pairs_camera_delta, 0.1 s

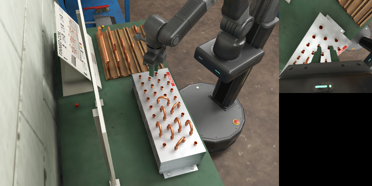R 62 -94 1031, 0 63 78, 51 -67 54, 26. Base. Camera 926, 1 -62 -78

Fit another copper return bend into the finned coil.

position x=-16 y=-36 z=+41 rotation rx=+0.0 ry=+4.1 rz=+5.0 | base forward=+0 left=+0 turn_left=+0.0
